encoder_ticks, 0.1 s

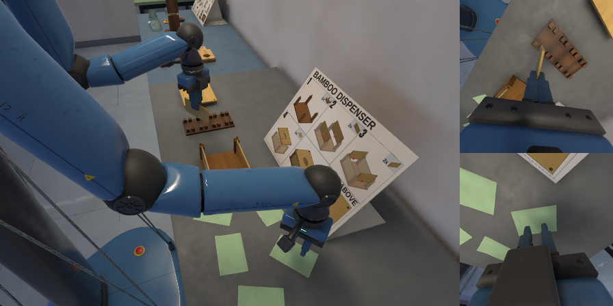R joints 11 17 67 0 -84 -50, 525 -301 50, 0 0 -100, 63 -78 0, 22. L joints 0 -1 107 0 -105 -62, 425 220 144, 0 1 -100, 88 48 0, 4. Torso joints 797. Base. Camera 262 -542 657, 25 68 -69, 94 -35 0
2172,2241,2808,2047,1095,1484,22,2053,2033,3263,2044,848,1344,4,797,0,0,2048

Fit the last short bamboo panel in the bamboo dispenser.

2172,2240,2808,2047,1095,1483,22,2024,2045,3252,2050,845,1472,0,797,0,0,2048
